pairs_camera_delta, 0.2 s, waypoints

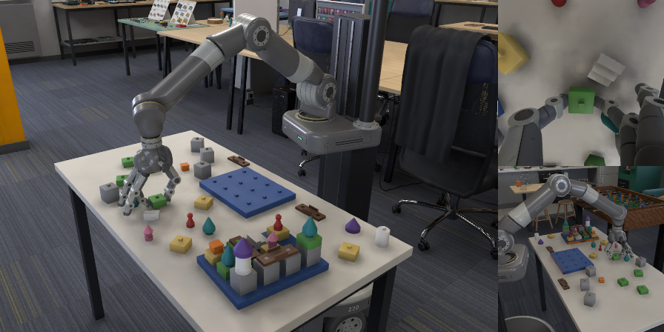R -283 97 1355, 0 91 42, -86 21 -47, 39, tips 0 -32 176, 30 102 173, 0 30 178, -30 102 173. Base. Camera 684, 0 -91 -42

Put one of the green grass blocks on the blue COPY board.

position x=+1 y=-15 z=-7 rotation rx=+0.1 ry=+0.0 rz=-0.1 grip=-15 thumb thumb_x=+0 thumb_y=+9 thumb_z=-2 index index_x=+0 index_y=-3 index_z=+1 middle middle_x=+0 middle_y=-15 middle_z=-4 ring ring_x=+0 ring_y=-5 ring_z=+2 | base forward=+0 left=+0 turn_left=+0.0
